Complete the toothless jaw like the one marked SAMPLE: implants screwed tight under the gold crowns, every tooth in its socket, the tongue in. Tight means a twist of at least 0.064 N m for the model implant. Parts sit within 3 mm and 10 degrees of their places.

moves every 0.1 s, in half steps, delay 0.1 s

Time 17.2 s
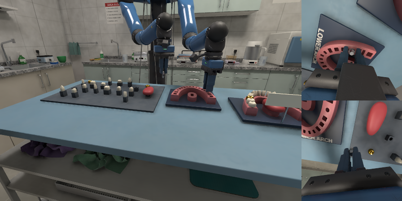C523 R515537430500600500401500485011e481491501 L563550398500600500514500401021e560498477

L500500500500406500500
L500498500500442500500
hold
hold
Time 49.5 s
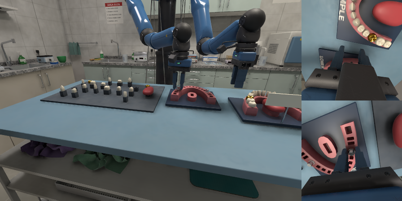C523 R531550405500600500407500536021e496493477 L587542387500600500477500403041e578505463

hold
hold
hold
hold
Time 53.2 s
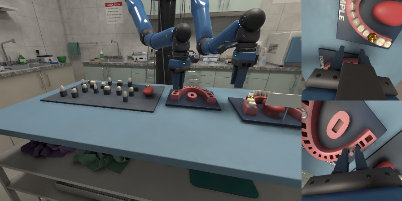C523 R531550405500600500422500438021e496493477 L587542387500600500477500403041e578505463

hold
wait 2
R500500500500496500500
R500500500500480500500
R500498500500460500500
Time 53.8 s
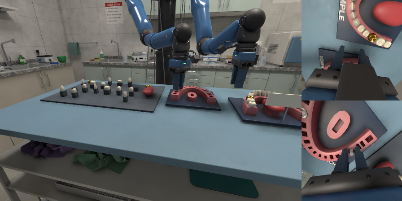C523 R531550405500600500423500436021e496493477 L587542387500600500477500403041e578505463

R500498500500432500500
R500500500500410500500
R500500500500402500500
R499500502500400500500
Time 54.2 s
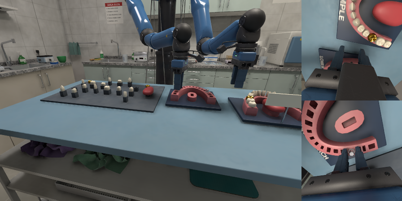C523 R531550405500600500471500404021e496493477 L587542387500600500477500403041e578505463

R499500502500400500500
R500500500502398501500
R500498500502398501500
R500498500501400498500
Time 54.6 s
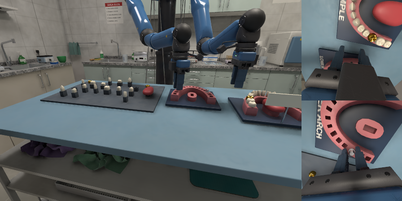C523 R531550405499600500538500407021e496493477 L587542387500600500477500403041e578505463

R500500500501400498500
R500500500500400500500
R500498500500400500500
R500498503500400500500
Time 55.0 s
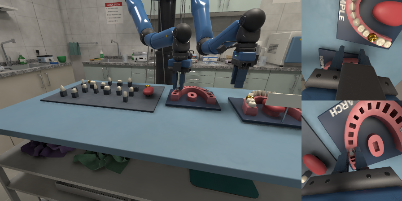C523 R531550405500600500595500470021e496493477 L587542387500600500477500403041e578505463

R500500503500400500500
R500500500500398500500
R500500500500400500500
R500500500500400500500
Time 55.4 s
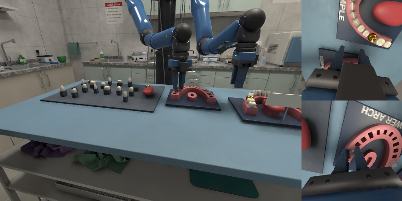C523 R531550405500600500589500545021e496493477 L587542387500600500477500403041e578505463

R500500500500398500500
R500498500500400500500
R499498502500400500500
R499498502500398500500
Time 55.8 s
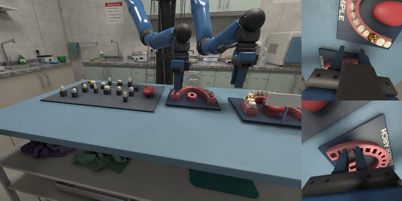C523 R531550405500600500532500595021e496493477 L587542387500600500477500403041e578505463

R500500500500400500500
R500500500500400500500
R500500500500400500500
R500500500500400500500
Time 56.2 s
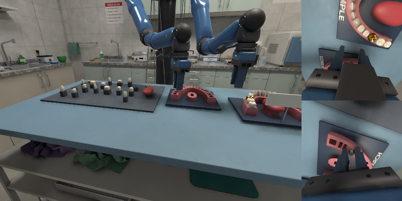C523 R531550405500600500465500594021e496493477 L587542387500600500477500403041e578505463

R500498500500400500500
R500498500500406500500
R500500500500442500500
hold
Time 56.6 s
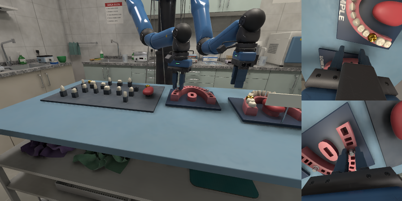C523 R531550405500600500410500544021e496493477 L587542387500600500477500403041e578505463

R500500503500498500500
R500498503500500500479
R500498500
hold
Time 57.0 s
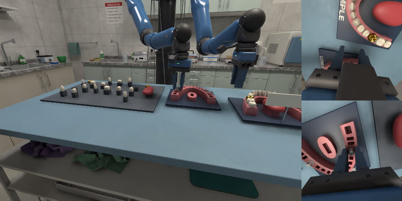C523 R531550405500600500407500536021e496493477 L587542387500600500477500403041e578505463

R500500500
hold
hold
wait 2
R500500500500544500500
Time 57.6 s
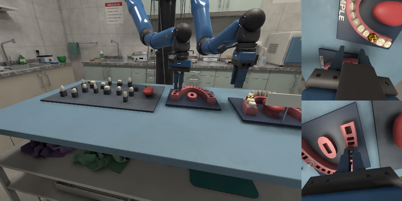C523 R531550405500600500407500536011e496493477 L587542387500600500477500403041e578505463

R500500500500590500500
R500500500500604500500
R500500500499604502500
R500500500499604502500
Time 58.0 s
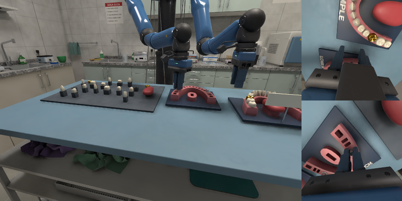C523 R531550405500600500447500585011e496493477 L587542387500600500477500403041e578505463

R500500500500604500500
R500500500500604500500
R500500500500604500500
R500500500500604500500
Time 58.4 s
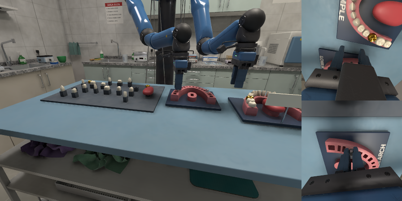C523 R531550405500600500515500599011e496493477 L587542387500600500477500403041e578505463

R500500500499604502500
R500500500499604502500
R500500500500604500500
R500500500500604500500
